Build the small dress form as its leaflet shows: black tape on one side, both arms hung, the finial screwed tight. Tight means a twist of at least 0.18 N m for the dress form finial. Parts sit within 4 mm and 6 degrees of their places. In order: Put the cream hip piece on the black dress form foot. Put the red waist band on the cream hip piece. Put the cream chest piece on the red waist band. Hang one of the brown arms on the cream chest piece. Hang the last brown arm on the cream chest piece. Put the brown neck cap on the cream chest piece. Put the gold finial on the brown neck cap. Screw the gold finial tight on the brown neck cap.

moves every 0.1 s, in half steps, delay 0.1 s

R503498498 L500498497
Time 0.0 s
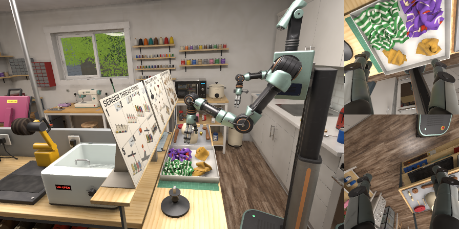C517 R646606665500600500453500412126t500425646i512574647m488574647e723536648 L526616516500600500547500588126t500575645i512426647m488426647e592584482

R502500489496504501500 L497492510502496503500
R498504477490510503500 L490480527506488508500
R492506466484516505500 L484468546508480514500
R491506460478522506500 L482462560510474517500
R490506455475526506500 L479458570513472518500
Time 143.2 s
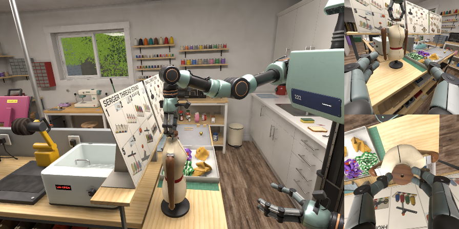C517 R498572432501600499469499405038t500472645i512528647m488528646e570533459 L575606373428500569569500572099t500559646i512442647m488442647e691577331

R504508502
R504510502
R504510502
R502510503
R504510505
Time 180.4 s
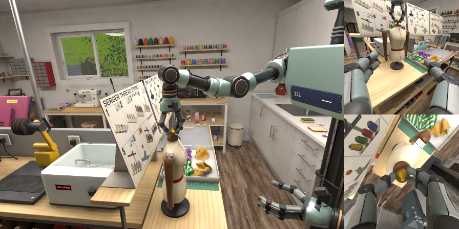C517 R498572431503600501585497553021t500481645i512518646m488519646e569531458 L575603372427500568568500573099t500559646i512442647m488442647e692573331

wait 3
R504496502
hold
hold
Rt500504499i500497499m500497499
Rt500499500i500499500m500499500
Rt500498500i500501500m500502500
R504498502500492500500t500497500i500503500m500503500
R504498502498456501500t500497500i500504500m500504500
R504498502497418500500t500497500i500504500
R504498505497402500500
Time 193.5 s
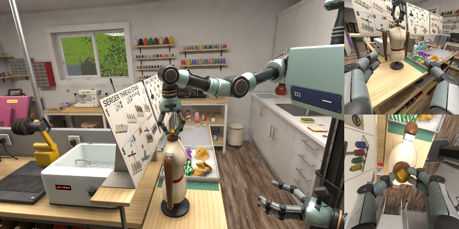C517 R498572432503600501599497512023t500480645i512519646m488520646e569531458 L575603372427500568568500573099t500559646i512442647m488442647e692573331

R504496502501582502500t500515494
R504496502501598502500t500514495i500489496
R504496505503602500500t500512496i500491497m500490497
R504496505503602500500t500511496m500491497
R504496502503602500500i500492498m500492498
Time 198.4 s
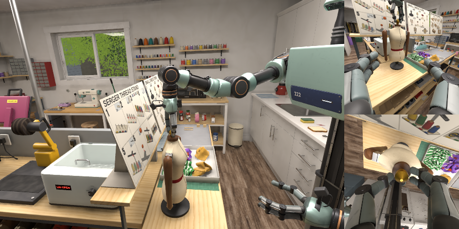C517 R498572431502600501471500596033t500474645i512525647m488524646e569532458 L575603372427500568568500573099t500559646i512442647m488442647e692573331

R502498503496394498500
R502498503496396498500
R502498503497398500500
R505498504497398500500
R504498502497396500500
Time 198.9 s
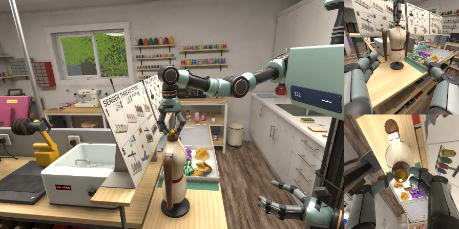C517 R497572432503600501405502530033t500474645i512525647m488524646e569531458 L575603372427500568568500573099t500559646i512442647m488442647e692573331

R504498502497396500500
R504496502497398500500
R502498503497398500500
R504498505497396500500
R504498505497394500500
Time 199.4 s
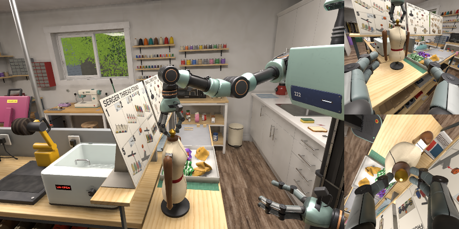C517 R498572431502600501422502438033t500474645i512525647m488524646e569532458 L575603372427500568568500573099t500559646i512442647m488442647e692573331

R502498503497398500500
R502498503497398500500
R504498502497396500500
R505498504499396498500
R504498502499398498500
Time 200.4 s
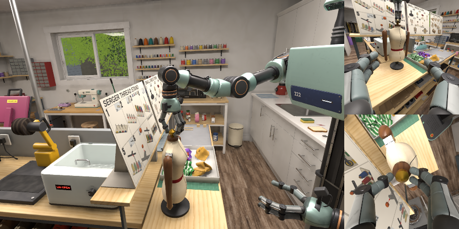C517 R498572432502600501587499451033t500474645i512525647m488524646e569532458 L575603372427500568568500573099t500559646i512442647m488442647e692573331

hold
hold
R504498505500500500500
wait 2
R504498502t500504500i500496500m500496500
R503498500i500495500
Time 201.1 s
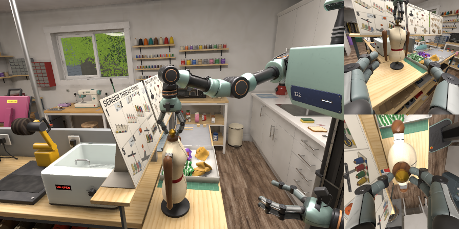C517 R498572432502600501597498476033t500474645i512525647m488524646e569532458 L575603372427500568568500573099t500559646i512442647m488442647e692573331

Rt500505500i500495500m500495500
Ri500498500m500498500
R504498502500502500500t500512496i500491497m500491497
R504498502500508500500t500517494i500487496m500488496
R504498502501544502500t500515494i500489496
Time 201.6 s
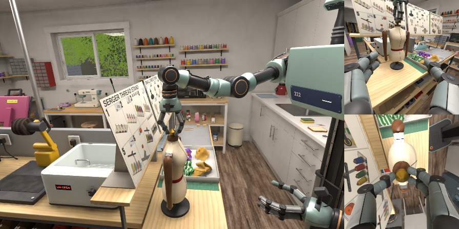C517 R498572431503600501597498476023t500480645i512520646m488519646e569531458 L575603372427500568568500573099t500559646i512442647m488442647e692573331

R505496504503582500500i500489497
R505496504503598500500t500513495i500490497m500491497
R502498503501604502500t500512496m500492498
R502498503501606502500t500511496i500491497
R505498504503604500500m500493498
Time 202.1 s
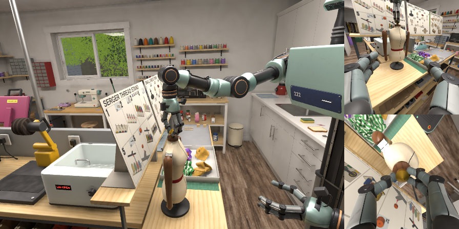C517 R498572431502600501558499419020t500481645i512519646m488518646e569532458 L575603372427500568568500573099t500559646i512442647m488442647e692573331

R504498502503604500500t500510496i500492497
R504498502503596500500t500509497i500493498m500494499
R504498502503558500500
R502498503501522502500
Rt500509497m500495498
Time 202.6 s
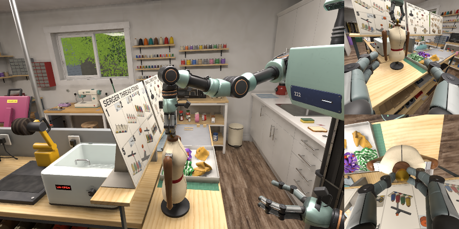C517 R498572431503600501479501402021t500480645i512518646m488518646e569531458 L575603372427500568568500573099t500559646i512442647m488442647e692573331

Rt500508497i500494498
Rt500511496i500492498m500494498
Rt500521491i500484495m500486495
Rt500532483i500476490m500477490
Rt500532482i500475489m500477490
Rt500532482i500474489m500476490
Rt500530484i500476490m500478491
Rt500524488i500480492m500482493
Rt500523490i500481493m500484494
hold
R504498502500504500500
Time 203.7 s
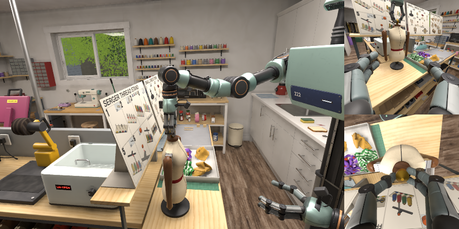C517 R498572431502600501477501403019t500481645i512518646m488517646e569532458 L575603372427500568568500573099t500559646i512442647m488442647e692573331

R504498502500522500500
R504498502502540499500
R505498504503548500500
R502498503501550502500
R504498502500552500500
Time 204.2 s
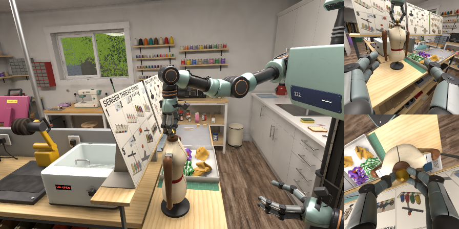C517 R498572431502600501449502414019t500481645i512518646m488517646e569532458 L575603372427500568568500573099t500559646i512442647m488442647e692573331

R504498505500550500500
R502498503503550500500
R502498503503550500500
R504498502501550502500
R504498502500550500500
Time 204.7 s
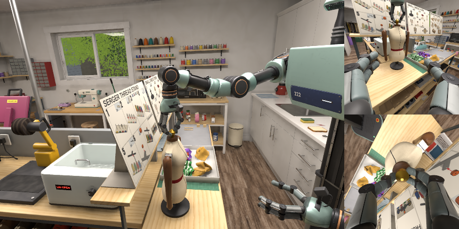C517 R498572431502600501415502447019t500481645i512518646m488517646e569531458 L575603372427500568568500573099t500559646i512442647m488442647e692573331

R504498502502550499500
R504498505503550500500
R502498503501550502500t500527486i500479491m500481492
R502498503500550500500t500530484i500477490m500479491
R502498503502552499500t500532481i500474488m500476489
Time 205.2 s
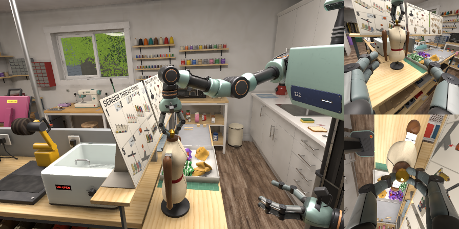C517 R498572431502600501400502492019t500481645i512518646m488517646e569532458 L575603372427500568568500573099t500559646i512442647m488442647e692573331

R502498503503550500500
R502498503501538502500t500532482
R502498503500492500500
hold
hold
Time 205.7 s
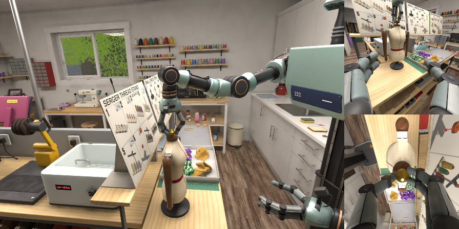C517 R497572431502600501401502512018t500482645i512518646m488516646e569531458 L575603372427500568568500573099t500559646i512442647m488442647e692573331

hold
hold
R505498504500510500500
R505498504500520500500
R504498502500524500500
R502498503500524500500
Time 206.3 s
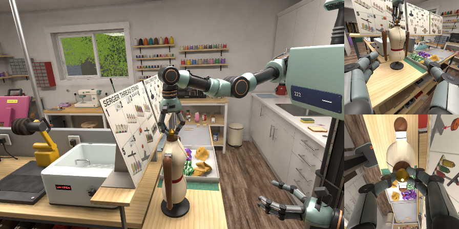C517 R498572431502600501402502521018t500482645i512518646m488517646e569532458 L575603372427500568568500573099t500559646i512442647m488442647e692573331

R502498503500524500500
R502498503500524500500
R502498503500516500500
hold
hold
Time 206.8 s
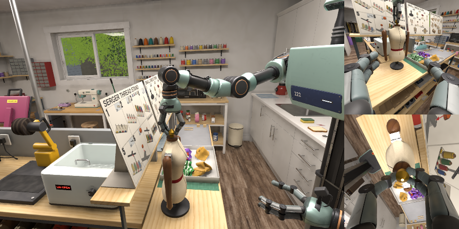C517 R497572431502600501407502537018t500482645i512517646m488517646e569532458 L575603372427500568568500573099t500559646i512442647m488442647e692573331

R502498503500490500500
R502498503499476498500
R502498503499472498500
R504498505500474500500
R505498504500482500500
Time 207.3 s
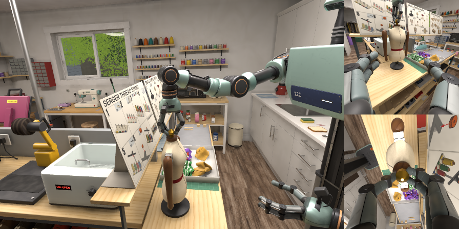C517 R497572431502600501402502521018t500482645i512518646m488516646e569531458 L575603372427500568568500573099t500559646i512442647m488442647e692573331

hold
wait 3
Rt500517493i500486496m500488496
Rt500501500i500499500m500499500
Rt500499500i500501500m500501500
Rt500498500i500503500m500503500
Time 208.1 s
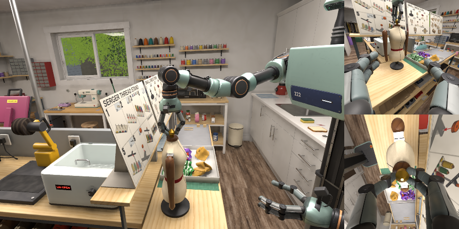C517 R497572431502600501401502516021t500480645i512519646m488517646e569532458 L575603372427500568568500573099t500559646i512442647m488442647e692573331

Rt500497500i500504500m500504500
Rt500493500i500508500m500509500
Rt500482500i500516500m500518500
Rt500476499i500522500m500524500
Rt500473500i500526500m500527500
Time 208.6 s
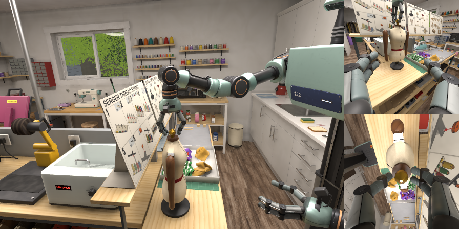C517 R497572431502600501401502516046t500467646i512530647m488530646e569531458 L575603372427500568568500573099t500559646i512442647m488442647e692573331

Rt500478500i500524500m500524500
Rt500486500
hold
hold
hold
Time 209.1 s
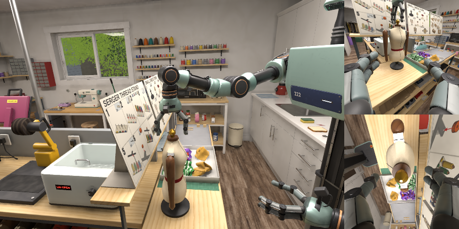C517 R497572431502600501401502516099t500442645i512557647m488557647e569531458 L575603372427500568568500573099t500559646i512442647m488442647e692573331

hold
hold
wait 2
R503486500
R500464497498500501500
R492454486493498508500
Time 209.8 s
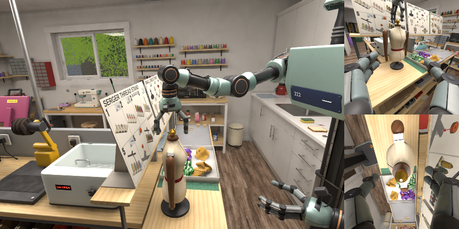C517 R497570431502600501401502516100t500441645i512558647m488558646e569531458 L575603372427500568568500573099t500559646i512442647m488442647e692573331

R480458465486496518500
R471462454479494523500
R469458454476492525500
R469456464476494525500
R470454480475494523500
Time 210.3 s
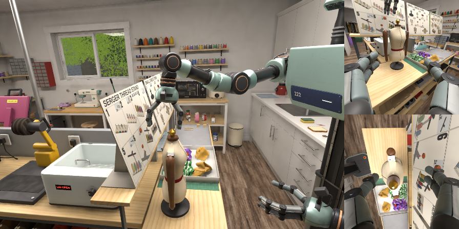C517 R490559420485598484402487512100t500441645i512558647m488558646e569527457 L575603372427500568568500573099t500559646i512442647m488442647e692573331

R478444494475496523500
R487428499475500523500
R496428498481504521500
R502444489486504515500
R504466485490500510500
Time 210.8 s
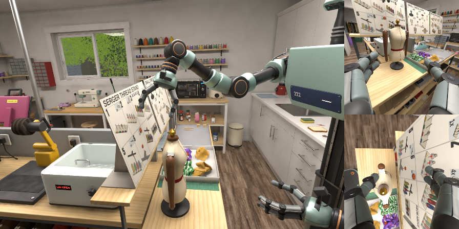C517 R484542416466587465406470516100t500441645i512558647m488558646e569532458 L575603372427500568568500573099t500559646i512442647m488442647e692573332

R502484493
hold
hold
hold
hold
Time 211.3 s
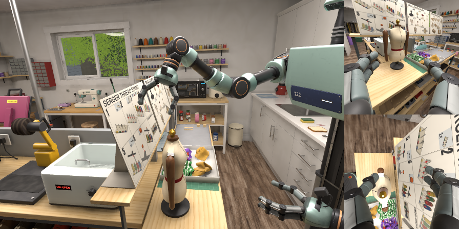C517 R484539414464585462407468516100t500441645i512558647m488558646e569532458 L575603372427500568568500573099t500559646i512442647m488442647e692573331

hold
hold
hold
hold
hold
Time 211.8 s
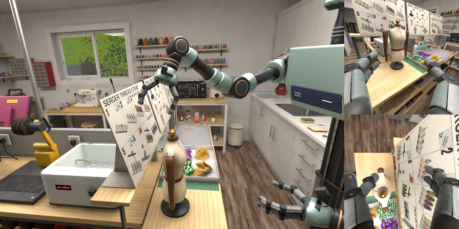C517 R484539414464585463407468516100t500441645i512558647m488558646e570532458 L575603372427500568568500573099t500559646i512442647m488442647e692573332

hold
hold
hold
